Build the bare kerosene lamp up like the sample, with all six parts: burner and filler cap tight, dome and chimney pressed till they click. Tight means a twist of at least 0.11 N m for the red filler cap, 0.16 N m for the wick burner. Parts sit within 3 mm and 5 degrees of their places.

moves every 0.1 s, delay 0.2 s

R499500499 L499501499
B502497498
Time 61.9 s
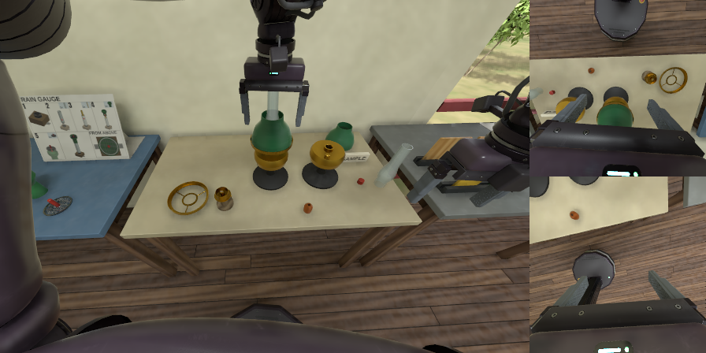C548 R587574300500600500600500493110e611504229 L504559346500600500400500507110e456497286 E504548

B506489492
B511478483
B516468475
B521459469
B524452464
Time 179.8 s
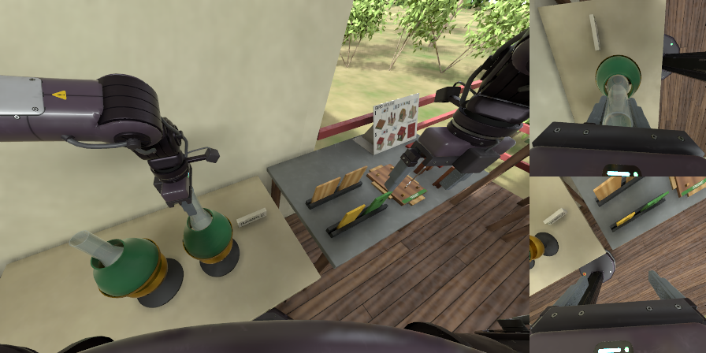C548 R579574308500600500600500503110e611504241 L451604316500600500526500403038e395511272 E498548

hold
L500500499
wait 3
L500505499
L499510499
L499512499
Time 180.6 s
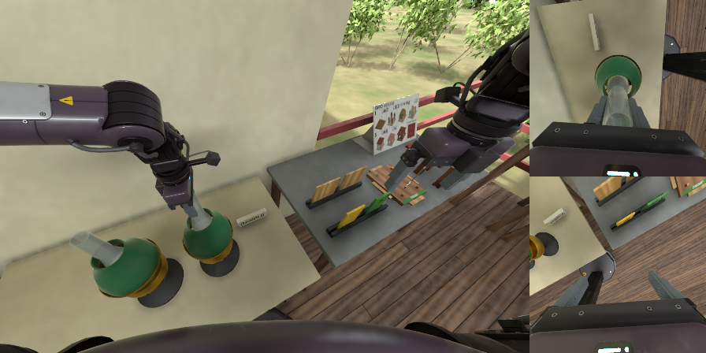C548 R579574308500600500600500503110e611504241 L451606316500600500526500403038e394512273 E498548

L500511499e498509506
L500511498e496511506
L500510498e497510505
Le498506503
hold
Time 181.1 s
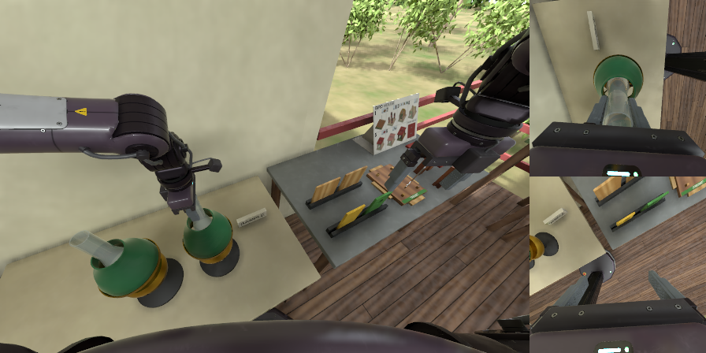C548 R579574308500600500600500503110e611504241 L451611316500600500526500403038e394516276 E498548

hold
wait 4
L499503499
L500500499
hold
hold
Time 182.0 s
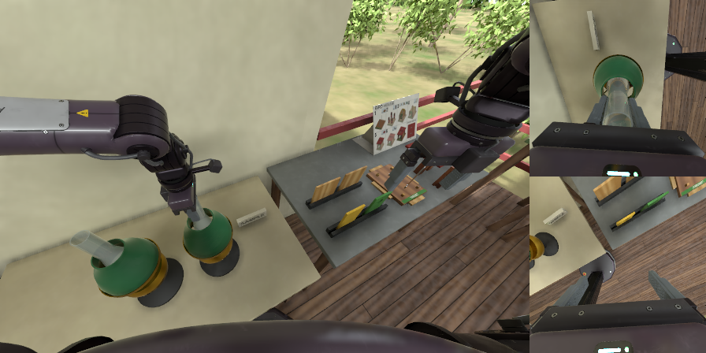C548 R579574309500600500600500503110e611504241 L451611316500600500526500403038e393517276 E498548

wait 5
L500502499
L500504499500500500524
hold
hold
hold
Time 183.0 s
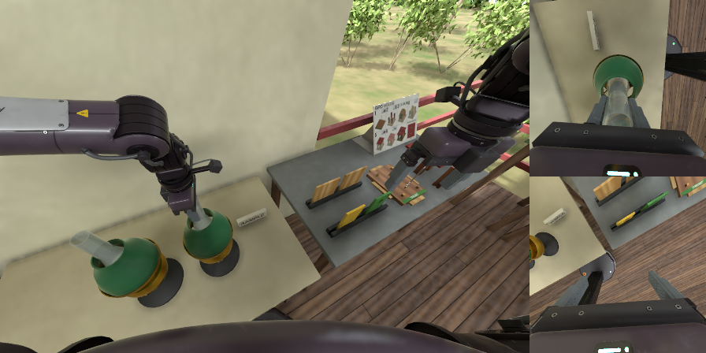C548 R579574309500600500600500503110e611504241 L451612316500600500526500403038e393517276 E498548

hold
hold
L499499498
L499489498
L500478498
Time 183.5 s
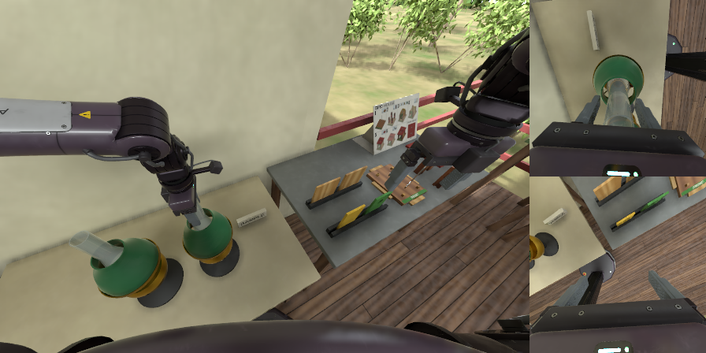C548 R579574309500600500600500503110e611504241 L451612316500600500526500403062e393517276 E498548

L500466499
L498458498
L492458489e496484477
L486462480e493482466
L483465476e491487464
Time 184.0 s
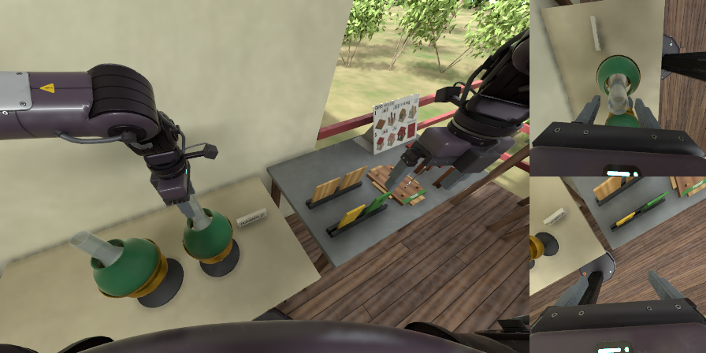C548 R579574308500600500600500503110e611504241 L450598315500600500526500403062e392513271 E498548

L483469477e490495470
L487479483
L492491489
L496502494
L499508497
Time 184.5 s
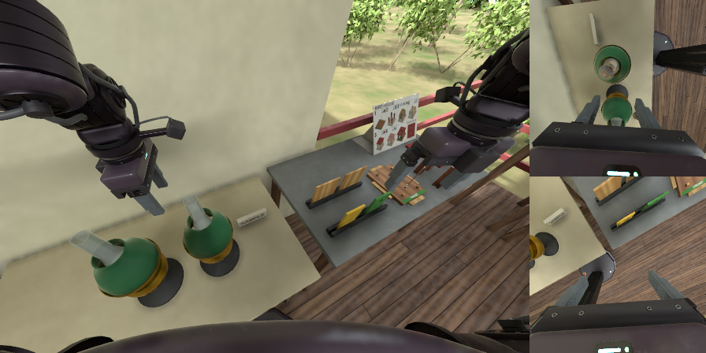C548 R579574309500600500600500503110e611504242 L443580305500600501526501403062e387508255 E498548

L500507498
hold
hold
hold
hold
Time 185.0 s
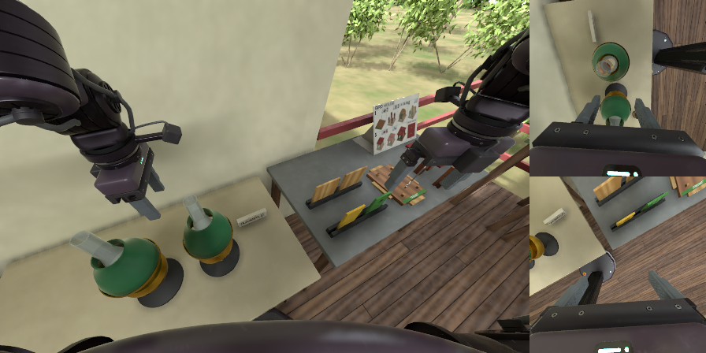C548 R579574309500600500600500503110e611504241 L442581304500600500526500403062e386509254 E498548

hold
hold
hold
hold
hold
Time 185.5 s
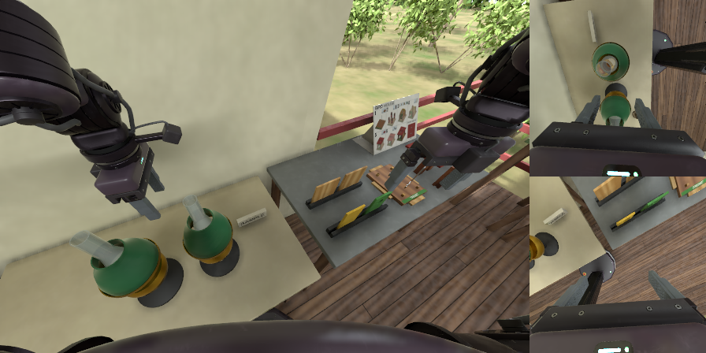C548 R579574309500600500600500503110e611504241 L442581304500600500526500403062e386509254 E498548

hold
hold
hold
hold
hold
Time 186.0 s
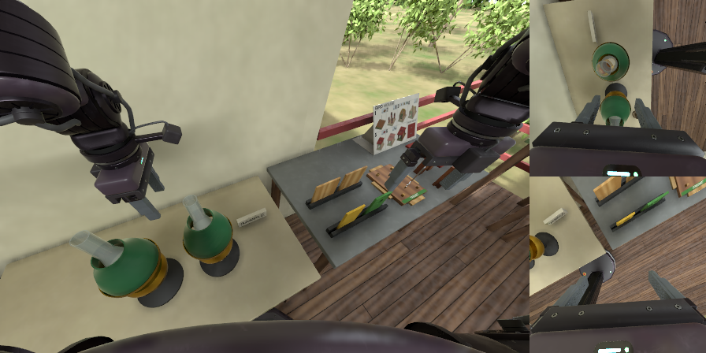C548 R579574309500600500600500503110e611504241 L442581304500600500526500403062e386509254 E498548

done
